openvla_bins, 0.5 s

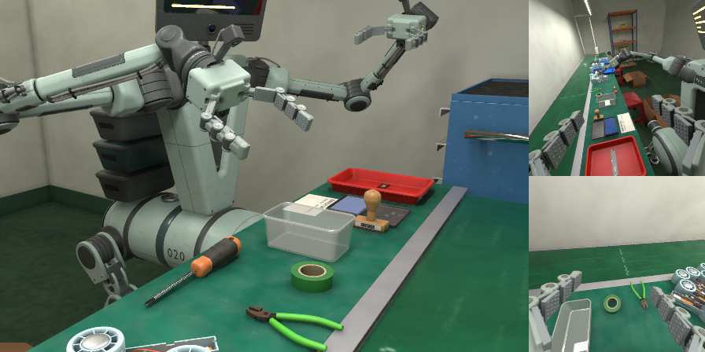R 21 -52 660, 67 61 -42, -71 35 -61, 116. L 270 -309 1105, -62 46 -64, -78 -26 57, 116. Camera 335, 1 -96 -27

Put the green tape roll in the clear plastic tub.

155 181 134 143 180 177 255 128 128 128 128 128 128 255
